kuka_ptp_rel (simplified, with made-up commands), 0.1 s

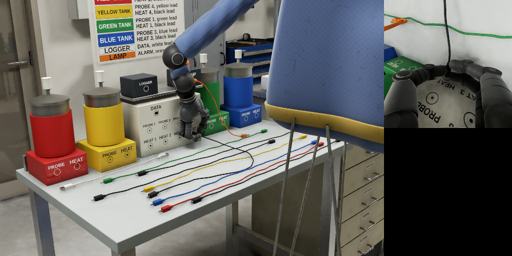R joints 90 33 -129 88 -68 -19 62, 808 -418 44, 13 -43 -89, 11 90 -42, 4, tips 0 -14 159, 15 11 161, -15 13 162. Torso joints 855. Base. Camera -270 896 575, 62 -73 -28, -77 -64 -3

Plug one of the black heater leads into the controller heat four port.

PTP_REL {A1 -0.03, A2 -0.01, A3 0.02, A4 -0.24, A5 0.07, A6 0.08, A7 -0.23}
GRIP(0.0)
